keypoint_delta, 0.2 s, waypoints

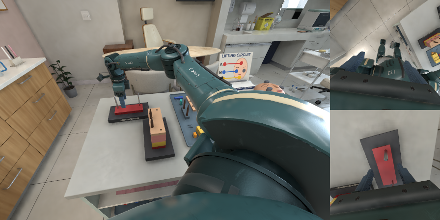R -218 407 558, 0 100 0, -19 0 98, 66. L -260 -8 -48, 0 100 0, 62 0 79, 110. Base. Head -52 40. Camera 1379, 0 64 77, 100 0 0

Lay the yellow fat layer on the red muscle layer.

R500478500500500500500500500 L500500500 B500500500
